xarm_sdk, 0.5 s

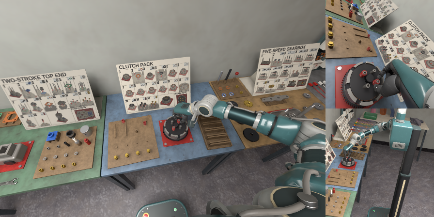R 503 -179 889, 3 2 -100, 72 70 3, 8, tips 15 31 125, 16 62 127, 7 44 68, -10 41 61, -21 41 55. Base. Head -11 53. Camera 126 -19 1525, 59 -11 -80, -19 -98 0
arm.set_servo_cartesian([503.3, -179.0, 889.5, 178.1, 0.6, 134.2])
arm.set_gripper_position(67)
arm.move_thumb(15.1, 30.5, 125.0)
arm.move_index(15.9, 62.3, 126.6)
arm.move_middle(6.6, 44.0, 67.6)
arm.move_ring(-9.9, 41.0, 60.6)
arm.move_little(-21.4, 40.5, 54.6)
base.move(0.0, 0.0, 0.0)
head.move(-11.0, 53.0)

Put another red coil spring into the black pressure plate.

arm.set_servo_cartesian([526.3, -102.8, 920.1, 179.1, 0.4, 147.6])
arm.set_gripper_position(134)
arm.move_thumb(15.0, 25.8, 124.0)
arm.move_index(14.6, 68.0, 125.6)
arm.move_middle(6.7, 42.6, 72.6)
arm.move_ring(-9.8, 40.9, 64.1)
arm.move_little(-20.6, 39.2, 59.4)
base.move(0.1, 0.0, 0.0)
